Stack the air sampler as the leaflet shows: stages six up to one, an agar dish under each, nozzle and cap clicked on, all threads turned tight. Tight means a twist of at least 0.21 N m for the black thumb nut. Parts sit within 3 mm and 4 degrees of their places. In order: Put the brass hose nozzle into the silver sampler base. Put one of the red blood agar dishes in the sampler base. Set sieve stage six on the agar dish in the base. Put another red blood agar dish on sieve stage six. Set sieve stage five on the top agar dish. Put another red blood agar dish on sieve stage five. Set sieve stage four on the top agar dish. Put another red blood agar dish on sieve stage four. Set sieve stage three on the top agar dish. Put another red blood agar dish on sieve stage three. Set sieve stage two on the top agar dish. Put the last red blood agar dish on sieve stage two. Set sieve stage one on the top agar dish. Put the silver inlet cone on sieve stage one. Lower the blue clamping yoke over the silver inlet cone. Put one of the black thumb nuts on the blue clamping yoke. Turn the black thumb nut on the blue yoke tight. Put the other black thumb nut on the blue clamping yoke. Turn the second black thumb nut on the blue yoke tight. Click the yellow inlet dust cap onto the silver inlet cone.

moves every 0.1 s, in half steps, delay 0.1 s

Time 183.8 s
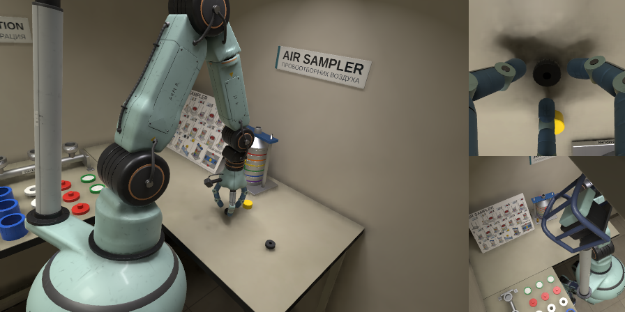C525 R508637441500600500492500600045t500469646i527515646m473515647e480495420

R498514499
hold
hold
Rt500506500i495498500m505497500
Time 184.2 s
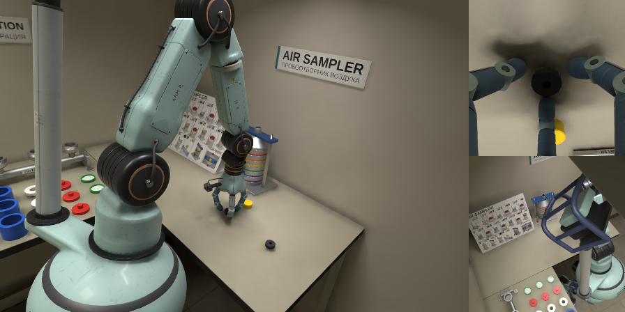C525 R508641441500600500492500600045t500469646i527515646m473515647e482497422

Rt500512500i490495500m510494500
Rt500512500m510494500
Rt500507500i493496500m507496500
Rt500504498i494497497m506497497
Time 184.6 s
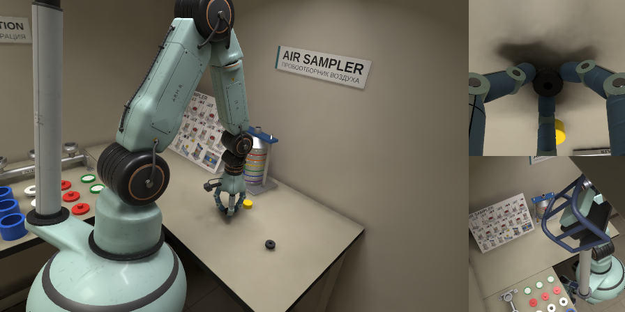C525 R508641441500600500492500600028t500479647i520511646m480511647e482497422

Rt500509495i487492493m514492492
Rt500515492i480488488m520489488
Ri482489490
hold
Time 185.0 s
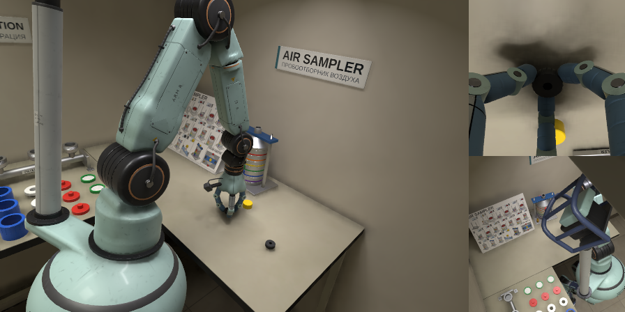C525 R508641441500600500492500600024t500481646i518510646m482510646e482497422

hold
R502486501
R503470503
R507452511501494498500
